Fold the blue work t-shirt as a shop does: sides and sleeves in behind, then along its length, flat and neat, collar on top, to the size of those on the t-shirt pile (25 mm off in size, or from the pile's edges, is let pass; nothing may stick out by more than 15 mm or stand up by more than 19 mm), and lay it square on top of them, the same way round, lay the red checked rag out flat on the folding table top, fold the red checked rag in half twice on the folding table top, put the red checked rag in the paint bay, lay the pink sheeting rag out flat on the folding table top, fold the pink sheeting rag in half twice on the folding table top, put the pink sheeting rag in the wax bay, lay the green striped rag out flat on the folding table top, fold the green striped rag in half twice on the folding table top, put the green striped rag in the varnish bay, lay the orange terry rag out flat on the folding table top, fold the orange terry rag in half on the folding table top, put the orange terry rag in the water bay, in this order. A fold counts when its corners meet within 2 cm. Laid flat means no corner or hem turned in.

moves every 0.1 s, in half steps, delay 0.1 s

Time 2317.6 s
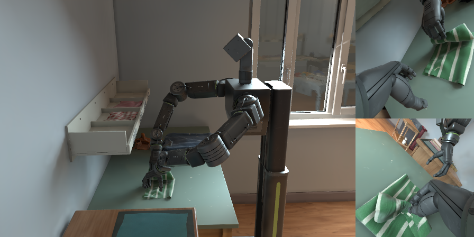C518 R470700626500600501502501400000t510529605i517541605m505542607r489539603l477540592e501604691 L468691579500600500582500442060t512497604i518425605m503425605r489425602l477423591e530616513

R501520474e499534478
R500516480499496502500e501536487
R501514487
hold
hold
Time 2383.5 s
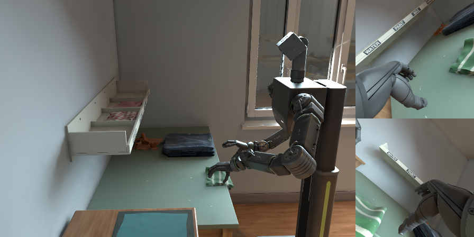C518 R574693668413549498451413498081t513491604i518587605m504588605r489588602l477587586e681656702 L544686588470594515585533460057t513495604i518426605m503426605r489426602l476424591e606627508

R535538430498506523500
R530540430500504520500e463534470
R522540429500502513500e462532467
R519538427500500509500
R513538429500500504500
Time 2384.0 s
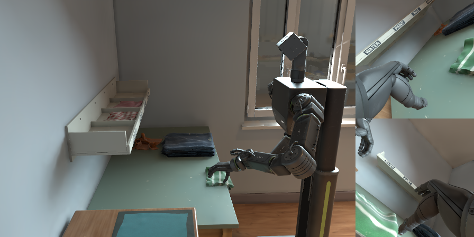C518 R580700654407537501463407500081t513491604i518587605m504588605r489588602l477587586e674663695 L544686588470594515585533460057t513495604i518426605m503426605r489426602l476424591e606627508

R511538430500500504500e466528455
R508544435e458528458
R505552443
R494560462500498500500
R483564479500498500500
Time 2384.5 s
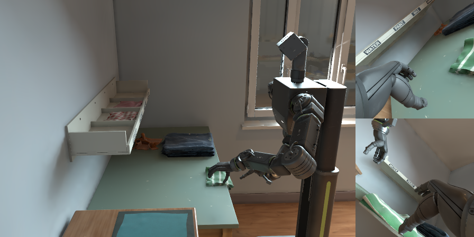C518 R581710641406534502466406500081t513491604i518587605m504588605r489588602l477587586e665669685 L544686588470594515585534460057t513495604i518426605m503426605r489426602l476424591e606627508

R470558493
R465546499
R466532502
R472520503
hold
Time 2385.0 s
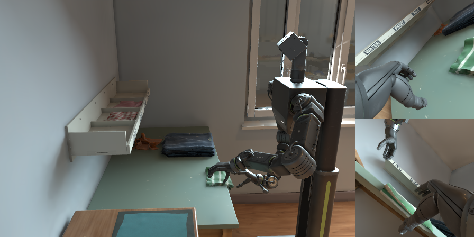C518 R575719640406534501466406500081t513491604i518587605m504588605r489588602l477587586e655672680 L544686588470594515585533460057t513495604i518426605m503426605r489426602l476424591e606627508

R492504503
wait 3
R502498501
hold
R497498501
R493500501
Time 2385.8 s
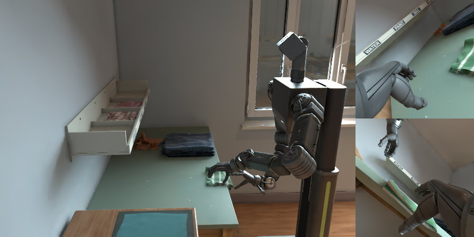C518 R573720640406535501465406500081t513491604i518587605m504588605r489588602l477587586e654672680 L544686588470594515585533460057t513495604i518426605m503426605r489426602l476424591e606627508

R486498502
R478498501
R471498500
R467496500
R464492501
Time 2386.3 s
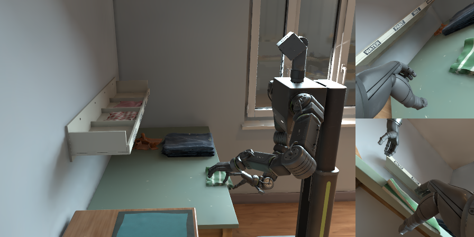C518 R568720640406535501465406500081t513491604i518587605m504588605r489588602l477587586e651673679 L544686588470594515585533460057t513495604i518426605m503426605r489426602l476424591e606627508

R464484501
R471476502e489502515
R481470502
R488468503
R495470502
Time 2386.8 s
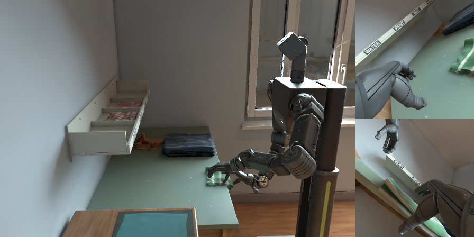C518 R562716640406535501465406500081t513491604i518587605m504588605r489588602l477587586e649673682 L544686588470594515585533460057t513495604i518426605m503426605r489426602l476424591e606627508

R497474501
R499480502
hold
hold
hold
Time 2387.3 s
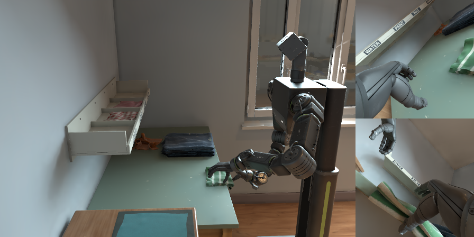C518 R562712640406535501465406500081t513491604i518587605m504588605r489588602l477587586e651673683 L544686588470594515585534460057t513495604i518426605m503426605r489426602l476424591e606627508

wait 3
R501500503
hold
hold
R503502504t500507501i500496500m500495500r500495500l500498501
R505504503
R507506503t500506500i500495500m500495500r500495500
R510506502t500504500i500495500m500495500r500495500
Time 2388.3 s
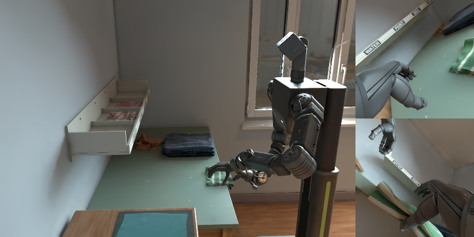C518 R562713640406535501465406500071t513498605i517582605m504583605r489583602l477585587e651673684 L544686588470594515585534460057t513495604i518426605m503426605r489426602l476424591e606627508

R510506502t500504500i500494500m500495500r500495500
R511506501t500505500i500495500m500495500r500495500l500502499
R509506500i500495500m500495500r500495500l500503498
R509506500t500504500i500495500m500495500r500495500
R508506502t500504500i500495500m500495500r500495500
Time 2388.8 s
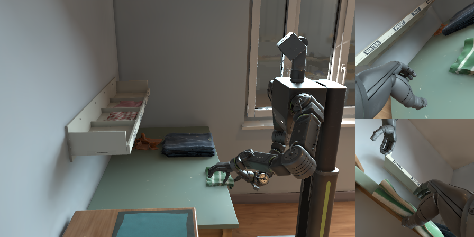C518 R564714640406535501465406500059t513504605i517574605m504575605r489576602l476587586e651673683 L544686588470594515585534460057t513495604i518426605m503426605r489426602l476424591e606627508

R508506502t500504500i500495500m500495500r500495500l500501500
R508506502t500504500i500495500m500495500r500495500
R508506502t500504500i500495500m500495500r500495500
Rt500504500i500495500m500495500r500495500
Rt500504500i500495500m500495500r500495500
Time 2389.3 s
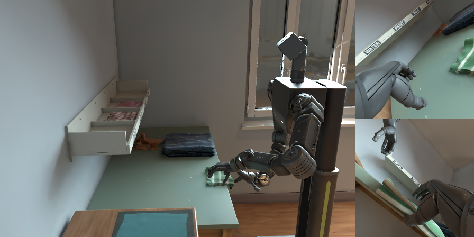C518 R565715640406535501465406500046t513509605i517567605m504568605r489568602l476588586e651673683 L544686588470594515585534460057t513495604i518426605m503426605r489426602l476424591e606627508

Rt500504500i500495500m500495500r500495500
Rt500504500i500495500m500495500r500495500
Ri500495500m500495500r500495500
Rt500503500i500495500m500495500r500495500
Rt500504500i500495500m500495500r500495500
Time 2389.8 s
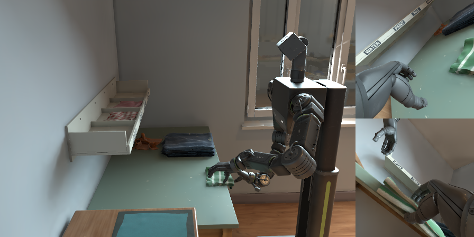C518 R565715640406535501465406500033t513514605i517559605m504560605r490561602l476588586e651673683 L544686588470594515585534460057t513495604i518426605m503426605r489426602l476424591e606627508

Ri500495500m500495500r500495500
Rt500504500i500495500m500495500r500495500
Rt500504500i500495500m500495500r500495500
Rt500504500i500495500m500495500r500495500
Rt500504500i500495500m500495500r500495500
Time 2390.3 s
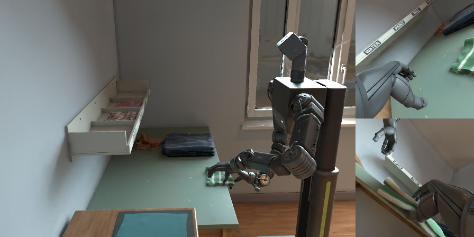C518 R565715640406535501465406500020t513519605i517551605m504553605r490553602l476588586e651673683 L544686588470594515585534460057t513495604i518426605m503426605r489426602l476424591e606627508

Rt500504500i500495500m500495500r500495500
Rt500505500i500495500m500495500r500495500
Ri500494500m500495500r500495500
Rt499505500i500494500m500495500r500495500
Rt499505500i500494499m500495500r500495500
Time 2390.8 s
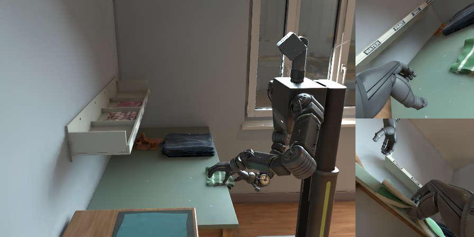C518 R565715640406535501465406500006t513526605i517544606m504545606r490545602l476588586e651673683 L544686588470594515585534460057t513495604i518426605m503426605r489426602l476424591e606627508

Rt500505500i500494498m500495500r500495500
Rt500506499m500494499r500495500
Rt500507499r500495500
Rt500505499i500498500m500498499
Rt501514496i499494498m500496498
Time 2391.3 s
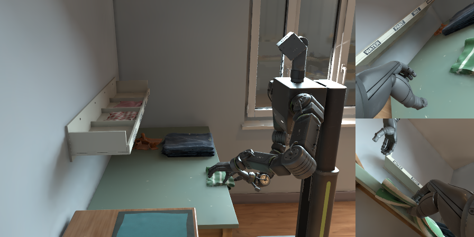C518 R565715640406534501466406500004t513526606i518543606m504542606r489539603l476588586e651673683 L544686588470594515585534460057t513495604i518426605m503426605r489426602l476424591e606627508

Rt502523491i499488495m500493496l500499500
Rt503528488i498485493m500491495l500499501
hold
hold
Rt502527488
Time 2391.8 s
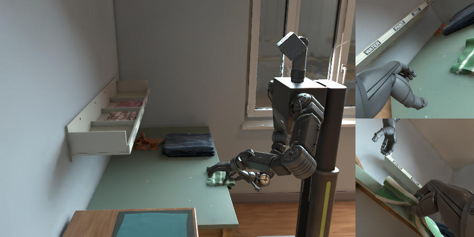C518 R565715640406534501466406500001t514529605i519543606m501542606r489539603l476587586e651673683 L544686588470594515585534460057t513495604i518426605m503426605r489426602l476424591e606627508

Rm503491496
hold
hold
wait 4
R500498500
R498494499500500496500
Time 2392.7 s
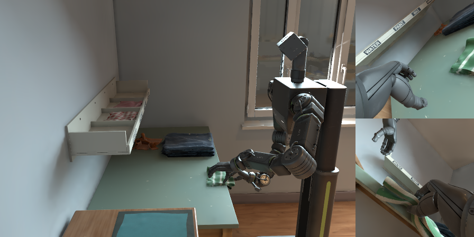C518 R565714640406534501466406500001t514529605i520543606m505542606r489538603l476587586e651673683 L544686588470594515585534460057t513495604i518426605m503426605r489426602l476424591e606627508

R496486498501500494500
R496480498500500491500e512496517
R494470499500500491500e511494525
R492464498501500489500e513494528
R489460499499500488500e517494521
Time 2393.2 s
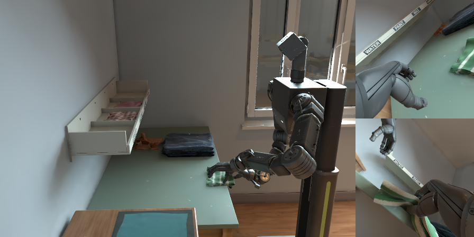C518 R564710640408540501460408499000t514530605i520543606m505541606r489538602l476587586e654672687 L544686588470594515585534460057t513495604i518426605m503426605r489426602l476424591e606627508

R487458499499498488500e519494516
R485458500498498490500
R484460501500500491500
R482462500500500491500
R479464501500500491500
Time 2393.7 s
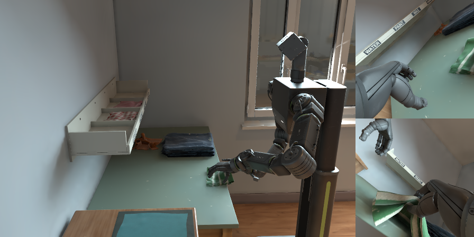C518 R561703640412547501453412500000t514530605i520543606m505541606r490538602l476587586e657671689 L544686588470594515585533460057t513495604i518426605m503426605r489426602l476424591e606627508

R479464501500500491500
R479464503500500491500e504498500
R479464503500500491500e498500504
R477466502500500491500e496502503
R477466502499500493500e497502496
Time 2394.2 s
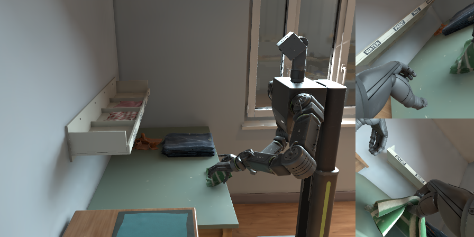C518 R555695640416554501446416500000t514530605i520543606m505541606r490538602l476587586e658670689 L544686588470594515585533460057t513495604i518426605m503426605r489426602l476424591e606627508

R475466502499500493500e492502498
R475466502501500494500e486502502
R475466502501500494500e487504500
R477464502501500494500e484504501
R479464501498500495500e482504505
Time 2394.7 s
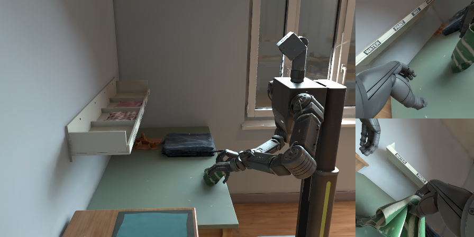C518 R550688640419558501442419500000t514530605i520543606m505541606r490538602l476587586e656671688 L544686588470594515585533460057t513495604i518426605m503426605r489426602l476424591e606627508

R482464500499500493500e484504501
R483464499e486504496
R484462501500500496500e484502501
R486464502500500496500e477502511
R488464503500500496500e477502511
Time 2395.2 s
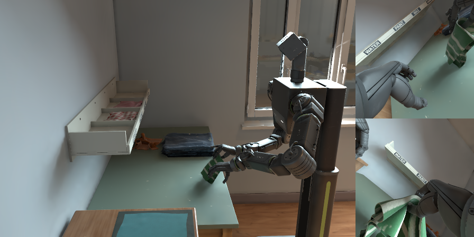C518 R546682640421561501439421500000t514530605i520542606m505541606r490538602l476587586e653672689 L544686588470594515585534460057t513495604i518426605m503426605r489426602l476424591e606627508

R488462501
R488460501
R488460501
R491460500
R491460500
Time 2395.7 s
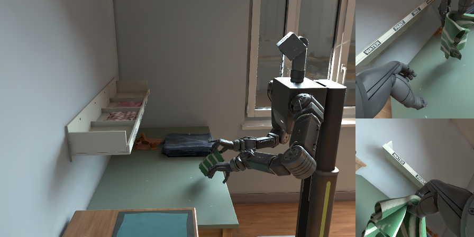C518 R543673640422562501438422500000t514530605i520542606m505541606r490538602l476587586e649672689 L544686588470594515585534460057t513495604i518426605m503426605r489426602l476424591e606627508

R493462501
R496466500
R497474501
R499480502
hold
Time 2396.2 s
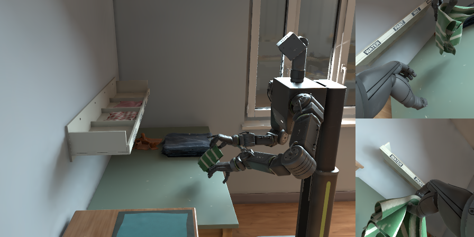C518 R542668640422562501438422500000t514530605i520542606m505541606r490538602l476587586e647673688 L544686588470594515585534460057t513495604i518426605m503426605r489426602l476424591e606627508

hold
hold
hold
hold
hold
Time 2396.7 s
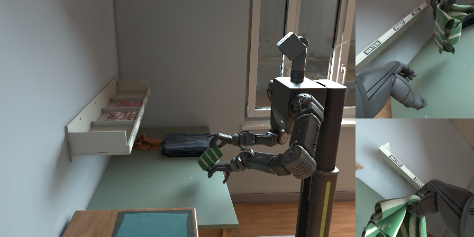C518 R542667640422562501438422500000t514530605i520542606m505541606r490538602l476587586e647673688 L544686588470594515585534460057t513495604i518426605m503426605r489426602l476424591e606627508

hold
hold
R502498501 L502496501
R502490501e496492503 L502490501e498490499
R502478501e496478503 L502478501e498478499
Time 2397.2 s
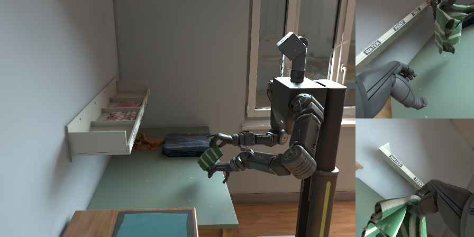C518 R542667640422562501438422500000t514530605i520542606m505541606r490538602l476587586e647673688 L544686588470594515585534460057t513495604i518426605m503426605r489426602l476424591e606627508

R502462501e496462503 L504462502e499462502
R502448501e497450501 L504448502e500450500
R504434502e497446501 L504436502e498440499
R503432504e498446499 L502434501e499440497
R501438503e498446499 L502438501e498442499
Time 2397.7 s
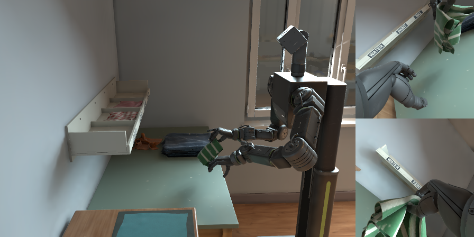C518 R542656640422562501438422500000t514530605i520542606m505541606r490538602l476587586e647663689 L544675588470594515585534460057t513495604i518426605m503426605r489426602l476424591e606617507

R501444503e498446499 L502442501e500446500
R502444501e498446499 L501442503e500446500
R502444501e500446500 L501442503e500446500
R504444502e500446500 L502444501e500446500
R504444502e500446500 L502444501e500446500
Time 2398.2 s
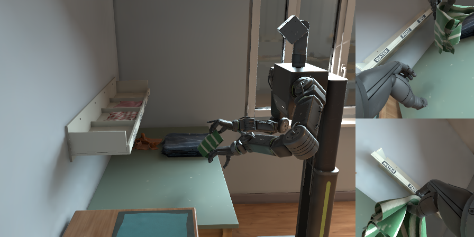C518 R542645640422562501438422500000t514530605i520542606m505541606r490538602l476587586e646652689 L544664588470594515585533460057t513495604i518426605m503426605r489426602l476424591e606606507

R504446502e500446500 L502446501e500446500
R502446501e498446499 L502446501e499446502
R501446503e498446499 L502446501e499446502
R501446503e500446500 L501448503e499448502
R501448503e500446500 L501448503e499448502
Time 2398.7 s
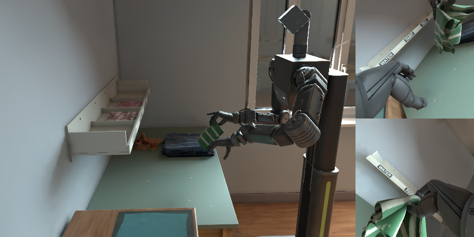C518 R542633640422562501438422500000t514530605i520542606m505541606r490538602l476587586e646641689 L544652588470594515585533460057t513495604i518426605m503426605r489426602l476424591e606595507

R504454502e502446501 L503454504e499450502
R504466502e502452501 L504464502e499458502
R504480502
hold
hold
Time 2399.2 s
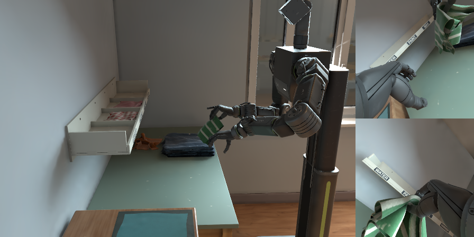C518 R542628640422562501438422500000t514530605i520542606m505541606r490538602l476587586e647633689 L544646588470594515585534460057t513495604i518426605m503426605r489426602l476424591e606587508

hold
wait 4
L501496503
R501496503 L500492504
R500492504 L499488506501500503500
R497484507 L498480508502500505500
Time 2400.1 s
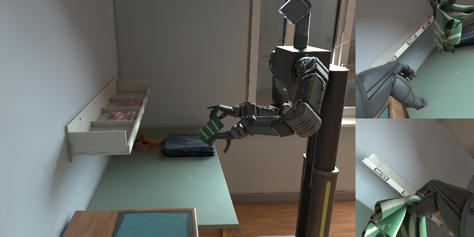C518 R542627640422562501438422500000t514530605i520542606m505541606r490538602l476587586e647633689 L543646589470594515585534460057t513495604i518426605m503426605r489426602l476424591e606587508

R495478511 L498472510502500505500
R493470514 L494464513503500508500
R493466519 L491458514503500508500
R492462523501500503500 L491454515504500511500
R489462524 L491452515504498511500
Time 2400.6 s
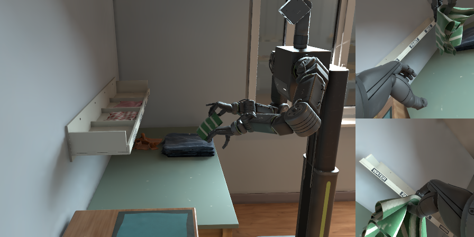C518 R541622642422562501438422500000t514530605i520542606m505541606r490538602l476587586e644633691 L542640590466592516584538460057t513495604i518426605m503426605r489426602l476424591e606586508

R489460524 L490450517506500511500
R489460524499500502500 L490450517506500511500
R492460523 L490452517506500511500
R492462523499500502500 L491452515506500511500
R491462524501500503500 L490450517506500511500
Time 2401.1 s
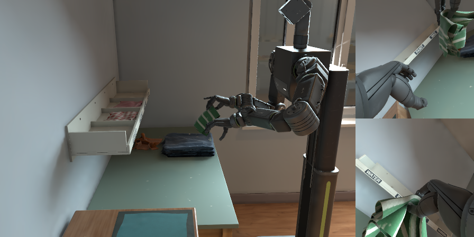C518 R538614647421561501439421500000t514530605i520542606m505541606r490538602l476587586e640632694 L539629594458588520580547462057t513495604i518426605m503426605r489426602l476424591e604586508

R490462526 L490452517506500511500
R490462526500500504500e473492525 L490452517506500511500
R490462526 L490452517506500511500
R490462526 L490452517506500511500e485490504
R490462526 L490452517506500511500
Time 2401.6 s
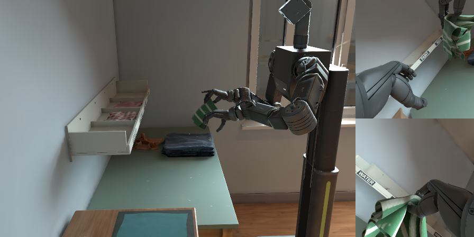C518 R535606652420559501441420500000t514530605i520542606m505541606r490538602l476587586e634631698 L536619597451584523576554464057t513495604i518426605m503426605r489426602l476424591e602585509

R492464527499500502500 L492452518506500511500
R491462529500500504500 L492454518506502511500
R493462530 L492452518505502513500
R493464530 L492452518505502513500
R493464530501500503500 L491454515505502513500
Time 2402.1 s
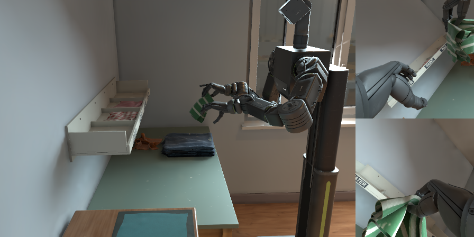C518 R533599657419558501442419500000t514530605i520543606m505541606r490538602l476587586e630629703 L534610601445579526571561466057t513495604i518426605m503426605r489426602l476424591e600584510

R491466529500500504500 L491456515507502512500
R488466530 L489454515507502512500
R488466530500500504500 L490454517507502514500
R490466531 L489454519507502514500
R491466529500502504500 L487454518507504514500
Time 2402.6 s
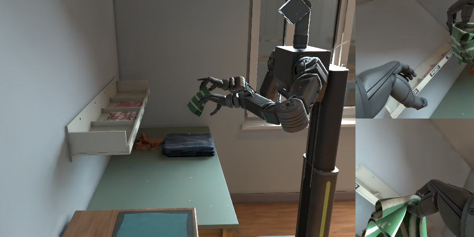C518 R530593663417557500443417499000t514530605i520543606m505541606r490538602l476587586e626626708 L531600604438573530565569468057t513495604i518426605m503426605r489426602l476424591e597584511

R490464531 L487456518507504514500e483492508
R490466531500500504500 L488456516507504514500e485494508
R490468531500500504500 L489458515507502512500
R492474527 L490462513506502511500
R494480522 L493470510505502509500
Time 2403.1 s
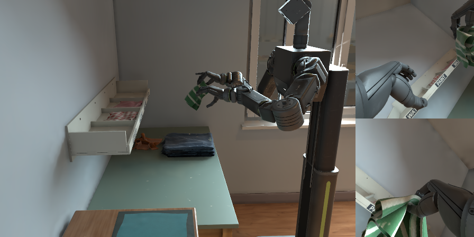C518 R527586669416554501446416499000t514530605i520543606m505541606r490538602l476587586e622623713 L528591607433565535558576470057t513495604i518426605m503426605r489426602l476424591e595583513

R497484516499500502500 L498478508504502506500
L500486504
hold
hold
hold
